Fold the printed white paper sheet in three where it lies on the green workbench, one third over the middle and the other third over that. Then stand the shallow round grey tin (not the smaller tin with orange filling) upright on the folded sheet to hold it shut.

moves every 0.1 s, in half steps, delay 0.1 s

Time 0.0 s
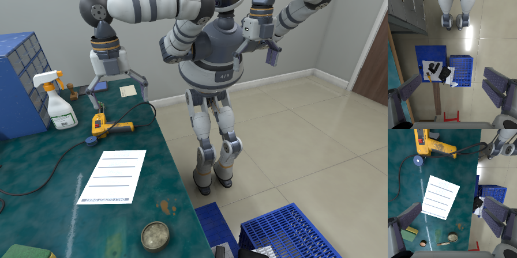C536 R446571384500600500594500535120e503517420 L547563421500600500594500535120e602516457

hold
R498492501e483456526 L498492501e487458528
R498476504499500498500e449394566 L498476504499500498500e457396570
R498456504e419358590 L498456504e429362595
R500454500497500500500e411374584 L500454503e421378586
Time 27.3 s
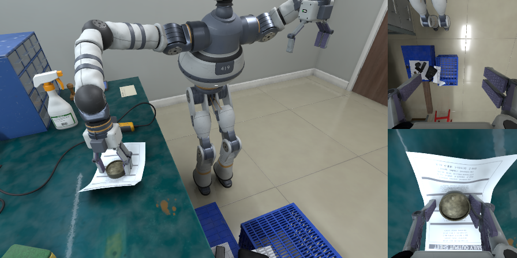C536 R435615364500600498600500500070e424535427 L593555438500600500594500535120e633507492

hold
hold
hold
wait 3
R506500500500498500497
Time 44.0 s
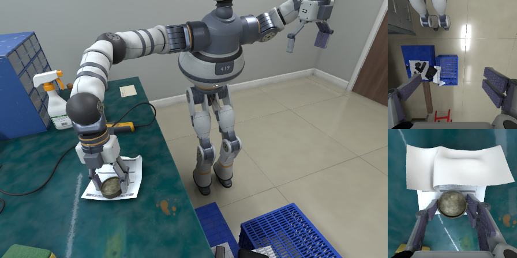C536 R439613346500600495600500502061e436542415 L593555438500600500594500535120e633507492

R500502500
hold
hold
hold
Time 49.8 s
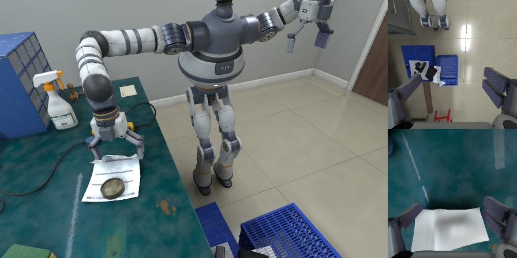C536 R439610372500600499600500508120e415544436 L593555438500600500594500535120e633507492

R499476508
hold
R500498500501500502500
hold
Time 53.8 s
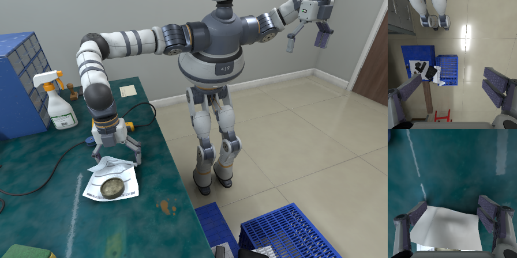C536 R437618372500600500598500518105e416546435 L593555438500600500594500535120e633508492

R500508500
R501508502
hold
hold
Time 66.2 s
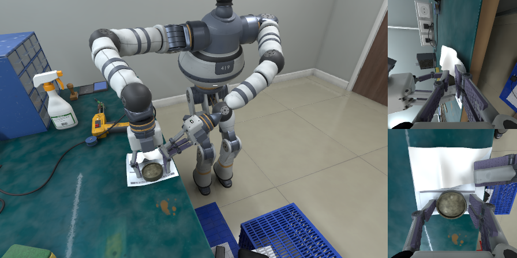C536 R465614360502600495595500531071e431540419 L473614379417534455529594516013e569568444

hold
hold
hold
hold
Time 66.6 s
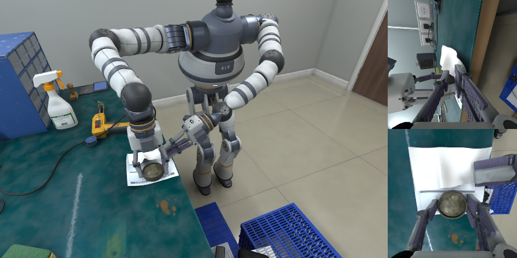C536 R465614360502600495595500531060e431540419 L473614379417534455529594516013e569568444

hold
hold
R499486498500500500490
R497468500
R494444505
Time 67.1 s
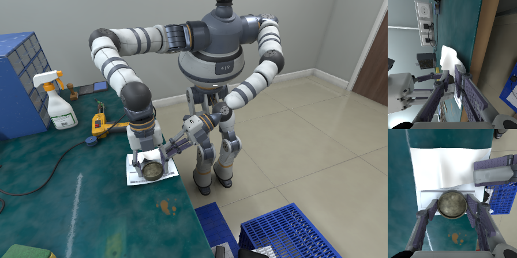C536 R465613360502600495595500532060e431540420 L473614379417534455529594516013e569568444

R486428518
R472430535
R458440553
R452464566
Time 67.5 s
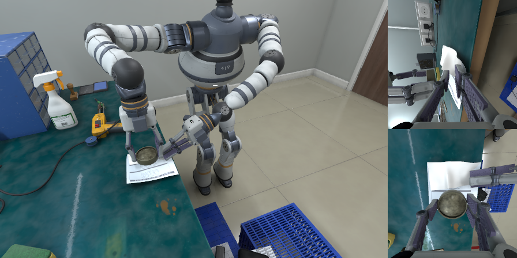C536 R461599365502600494595500532060e426537424 L473614379417534455529594516013e569568444

R452486572
R457506572
R466518564
R477524550
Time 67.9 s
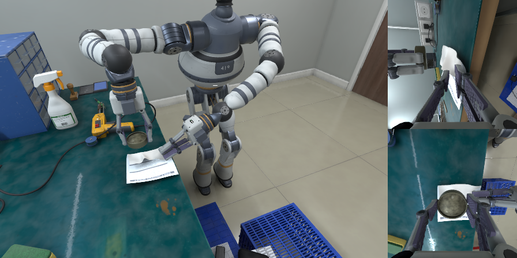C536 R452597379502600494595500532060e415543437 L473614379417534455529594516013e569568444

R488524532
R493516517
hold
R498502501
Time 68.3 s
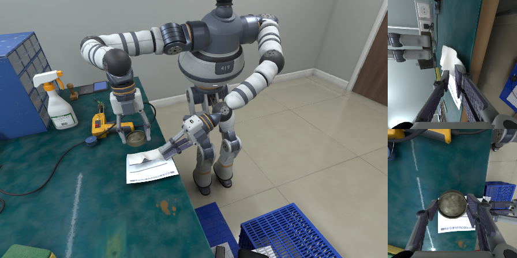C536 R450601384502600495595500532060e411549443 L473614379417534455529594516013e569568444

R500500500
hold
hold
R505514493
R509530486
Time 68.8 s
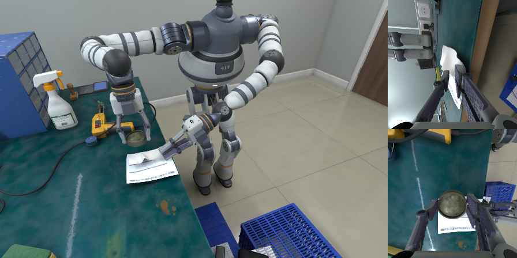C536 R450601384502600495595500532060e411549443 L473614379417534455529594516013e569568444

R506538489
R503534495
R498532501
R498530504
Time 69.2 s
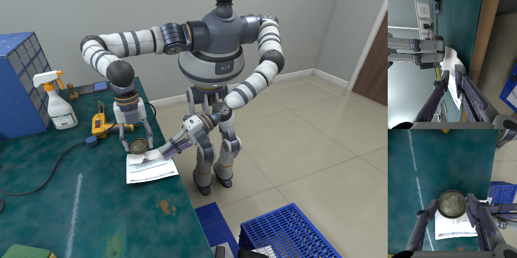C536 R451609383501600495595500532060e412548441 L473614379417534455530594516013e569568444

R498524504
R498518504
R498512504
R500510503500500500515
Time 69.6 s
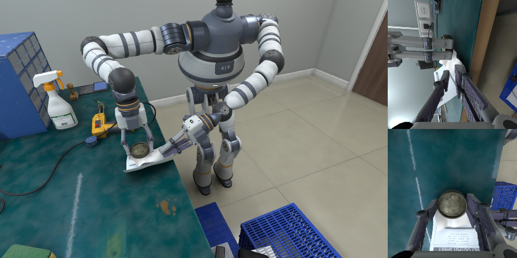C536 R451613383502600495595500532060e411549442 L473614379417534455529594516013e569568444

R500508500
hold
hold
hold
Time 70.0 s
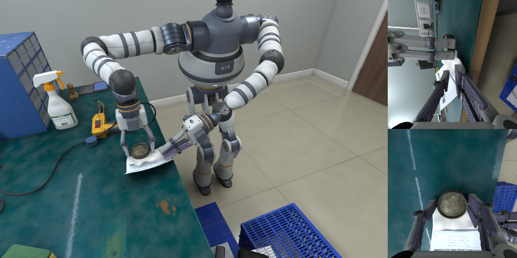C536 R450614384502600495595500532075e411550442 L473614379417534455529594516013e569568444

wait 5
R500496500500500500503
R500482500
R500464500500500500506
R500446494
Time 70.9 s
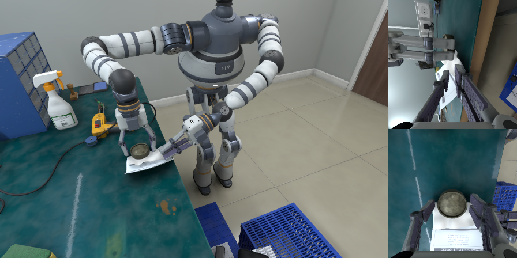C536 R451613384502600495595500532076e411550442 L473614379417534455529594516013e569568444

R505436485500500500508
R518438457
R532448427497500500500e542444436
R541464408496500498500e557446429
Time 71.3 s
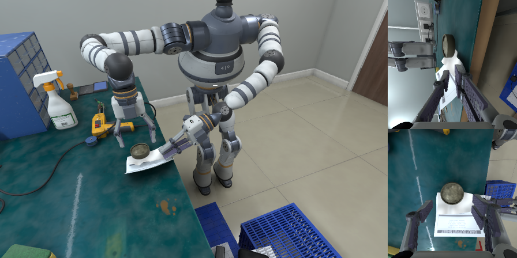C536 R452601380502600494595500532084e413546439 L473614379417534455529594516013e569568444

R543478404493500498500e561456433
R541492405490500498500e560468441
R540500412487500498500e556482448
R528506438490500498500
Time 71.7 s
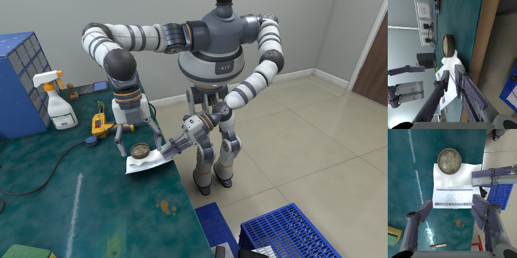C536 R460596362503600492595500532084e425536425 L473614379417534455530594516013e569568444

R513504467493500498500
R502502487
hold
hold
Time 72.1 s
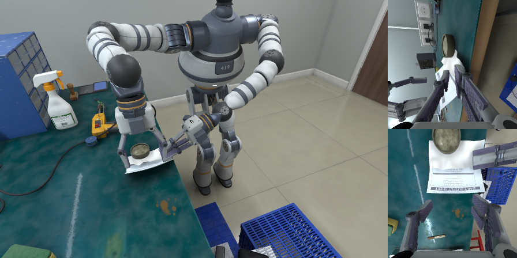C536 R464596353504599488595500532084e431535420 L473614379417534455529594516013e569568444

hold
hold
R500500500
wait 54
R482500540504500502500
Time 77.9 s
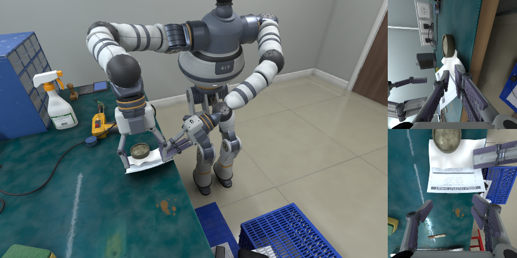C536 R464596353504599487595500532084e431535421 L473614379417534455529594516013e569568444

R464500577508500503500
R454502599511500504500
R454510599513500502500 L499502498
R456528598510500502500
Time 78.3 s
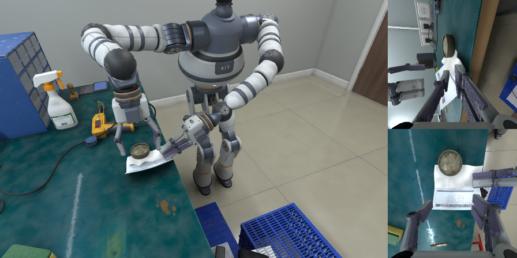C536 R457597368503600491595500532084e422537428 L473614379417534455529594516013e569568444

R460544588507500502494
R475556559 L500502500
R488560529503500500491
R497552508
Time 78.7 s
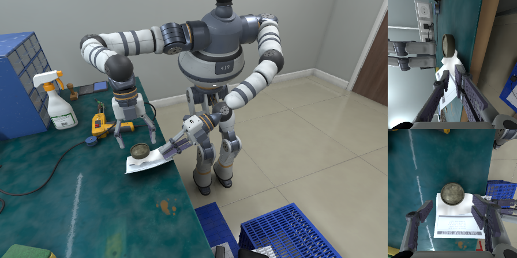C536 R451605382502600494595500532084e412548441 L473614379417534455530594516013e569568444

R498542501
R500530500500500500496
R500520500
R500510500
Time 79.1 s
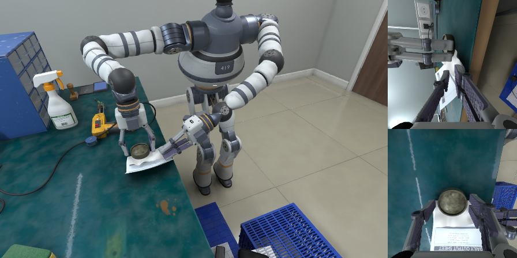C536 R451613383501600495595500532073e412549441 L473614379417534455530594516013e569568444

hold
hold
R500500500500500500481
hold
